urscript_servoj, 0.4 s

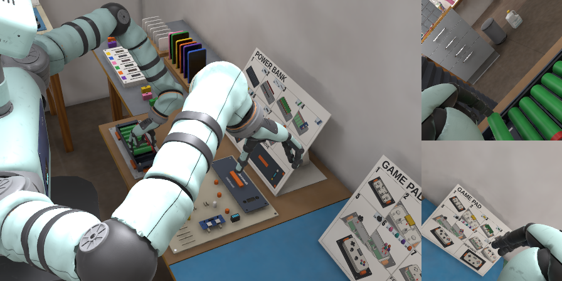R joints 112 80 -77 110 -120 95 -151, 478 -222 489, 0 0 -100, 100 0 0, 81, tips 13 -10 103, 18 89 104, 3 89 105. L joints 84 64 -134 86 -67 73 -1, 316 400 45, 0 0 -100, 98 21 0, 41, tips 13 -3 105, 13 -75 106, 6 -37 53. Torso joints 314. Base. Camera 217 -818 1064, 20 75 -63, 97 -24 2
servoj([1.9501, 1.3942, -1.3393, 1.9259, -2.0886, 1.6565, -2.6425]) # right
rq_move(0) # right
set_thumb([0.013, -0.010, 0.103]) # right
set_index([0.018, 0.089, 0.104]) # right
set_middle([0.003, 0.089, 0.105]) # right
servoj([1.4627, 1.1173, -2.3400, 1.5071, -1.1645, 1.2751, -0.0195]) # left
rq_move(127) # left
set_thumb([0.013, -0.003, 0.105]) # left
set_index([0.013, -0.075, 0.106]) # left
set_middle([0.006, -0.037, 0.053]) # left
set_torso([0.314])
set_base([0.000, 0.000, 0.0000])

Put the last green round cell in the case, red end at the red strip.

servoj([1.3972, 1.1184, -2.2653, 1.4790, -1.2164, 1.2952, -0.0069]) # left
rq_move(174) # left
set_thumb([0.015, -0.017, 0.105]) # left
set_index([0.013, -0.062, 0.106]) # left
set_middle([0.006, -0.038, 0.052]) # left
set_base([0.000, 0.000, -0.0001])
